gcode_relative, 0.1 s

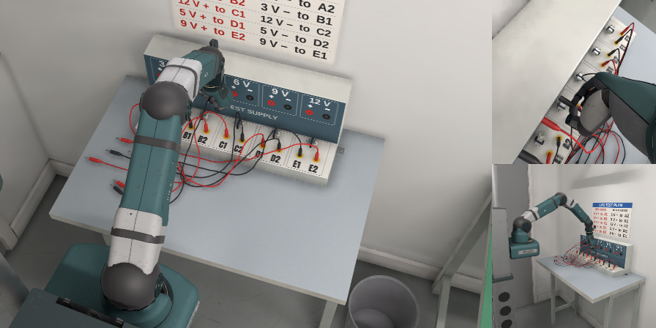R 704 127 144, 17 62 -77, 4 -78 -62, 0, tips 16 36 105, 19 54 108, 7 44 70. Base. Camera -316 -374 1517, 52 20 -83, 36 -93 0

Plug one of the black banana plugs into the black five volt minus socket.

G91 G1 X3.4 Y-0.3 Z0.1
M100 (middle) 0.0 0.0 -1.8
